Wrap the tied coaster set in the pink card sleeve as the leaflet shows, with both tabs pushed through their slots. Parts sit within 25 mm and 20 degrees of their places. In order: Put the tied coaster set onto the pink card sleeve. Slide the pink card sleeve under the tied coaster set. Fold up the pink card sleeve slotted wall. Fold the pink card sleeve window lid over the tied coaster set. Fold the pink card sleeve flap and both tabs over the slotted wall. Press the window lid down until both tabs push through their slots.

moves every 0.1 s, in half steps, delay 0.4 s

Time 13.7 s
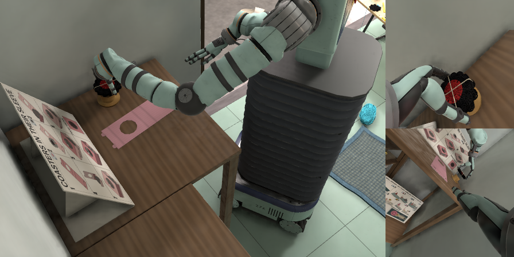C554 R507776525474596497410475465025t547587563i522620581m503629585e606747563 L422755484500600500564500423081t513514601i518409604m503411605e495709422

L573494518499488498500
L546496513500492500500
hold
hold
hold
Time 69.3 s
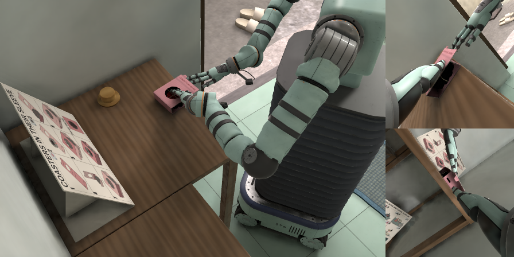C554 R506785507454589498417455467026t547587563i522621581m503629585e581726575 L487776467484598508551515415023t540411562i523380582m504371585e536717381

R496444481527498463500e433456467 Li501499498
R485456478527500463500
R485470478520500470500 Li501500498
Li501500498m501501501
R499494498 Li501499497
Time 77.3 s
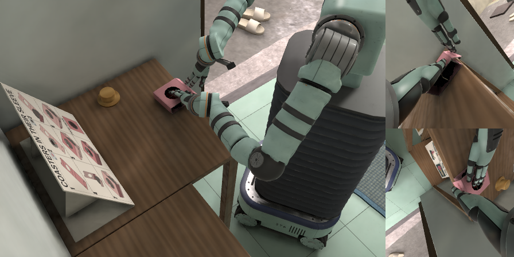C554 R505759501530564571428564473025t547587563i522621581m502628587e546696537 L487777467484598507558515420024t543412562i523380582m505371585e540721382

Rm502501499 Lm497502503
Rm502502498 L499510498491498496500
R497500499m502503497 L499508498489498493500
R495500499e496488489 L499504498488498491500m498502502
Rm502503496e492482491 L498502497487498489500m499503503
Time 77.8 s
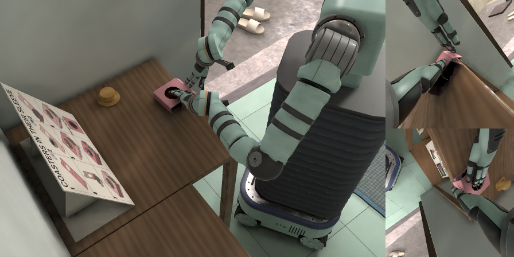C554 R505759501530564571428564473025t547587563i522621581m503627587e545695537 L487776467484598506558515420024t543412562i522380581m504371585e540721382

R496498498 L496500498486498487500
Rm501503495 L499498498489498488500i501500500
R499498498 L499498498490498490500
Rm500504494
Rm500505493 Lm500505505
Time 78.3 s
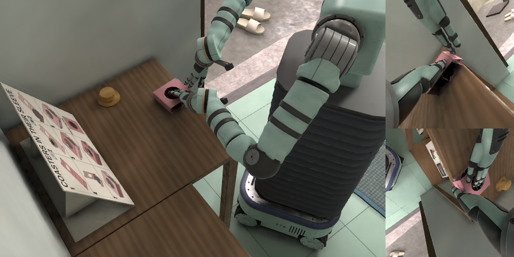C554 R504760501530563571428564473025t547587563i522621581m505628588e545693535 L487775466490599503559508419025t543413564i522379581m503370584e536718382

hold
R500498500m500505492 Lm500505506
Rm500504492 Lt498500500i500500501
hold
Rm500502495 Lt499500500m499506507
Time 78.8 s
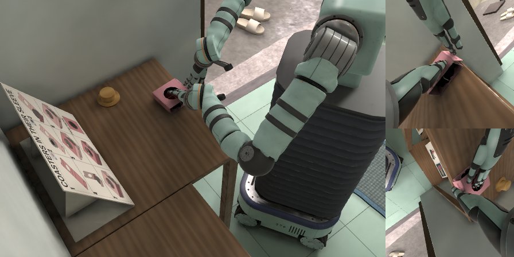C554 R504760501530563571428564473025t547587563i522621581m504627588e545693535 L487774466494600500559503420026t542414565i523379581m503370584e534717383

Rm500505492 Lt501500500i500502502
Rm500504495 Lt502500499i500503503m499507507
Rm500504496 Lt502499499i499502502
R501500502499500498500 L502502499494500494500t503499497i499500500m500507508
R504506502m500503498 L502500499492500491500t503499498m500507508
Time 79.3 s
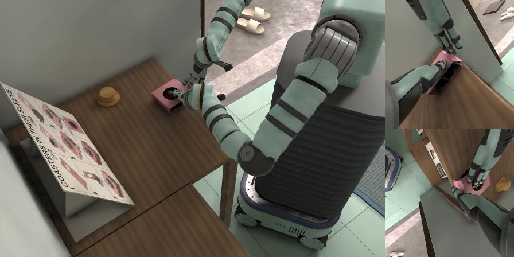C554 R504760501530563571428564473025t547587563i522621581m504628584e545693535 L487774466494600500559503420027t541413565i523379581m504369584e535717383

R504510502m501502498 L502500499t503500499i500501500m500508508
R501510502 L502502499494500494500i501500500m500508509
R501506502m502502498 Li501501500m501509509
R500502500m502504495 Li501501501
R500502500m502504496 Li500500501m501509510
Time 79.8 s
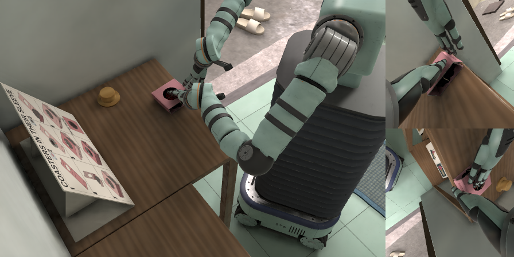C554 R504760501531563571429565473026t547587563i522621581m503629584e545694535 L487774466496600499559501420025t545412563i522379581m503370584e533716383

Lm501509510
Lm501510510
Rm502503497 Li500500499m501509510
Li500501500
R500496500 Li500502502m502510510
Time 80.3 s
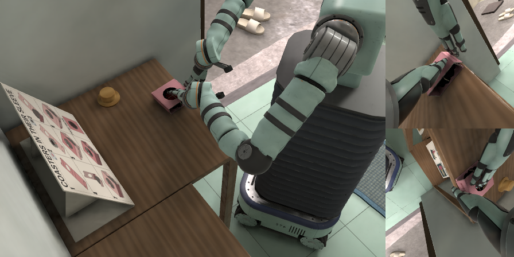C554 R504762501531563571429565473025t547587563i522621581m503629585e545695534 L487774466497600498559500420026t546413563i523379581m503370584e533716383

R500492500 L502508499496498500500i500499499
R499492498m502503496 Lm502511510
R499492498 Li500498497m501510509
R499494498498502501500m500504495
Rm499503496
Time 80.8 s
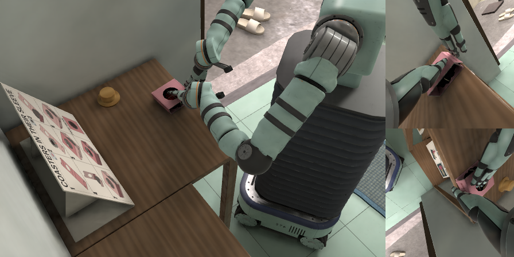C554 R504762501531563571429565473026t547587563i522621581m505629586e545694534 L487774466496600499560502420024t546413563i523381583m504371585e534717383

R500496500500500500500m499503495 Lm501511510
Rm498502496 Li500499498
Lm501510510
Rm498502498 Li500499497
R500498500m498503497 Li500499497
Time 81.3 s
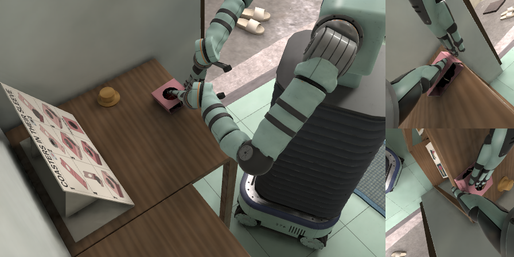C554 R504761501532563571429565474026t547587563i522621581m505629585e545694534 L487774466495600499560502420025t546413563i522380582m504371585e534717383

R499498498m497503497 Li500499497m501511511
R496496498m498502498 Li500499497
R497496499m498503497 Li500499496
Lm501511511
Rm498504495
Li500500501
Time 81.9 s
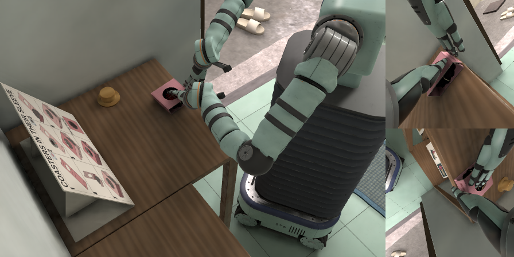C554 R503761500532563571429565474025t547587563i522621581m504628586e545694533 L487774466495600499560502420025t546413563i522380582m504371585e534717383

Rm498504495
R499498498 Li500501503m501512512
Li500501501
R499498498m497504494 L502510499497500499500
Rm498504495 L502516499500500504500
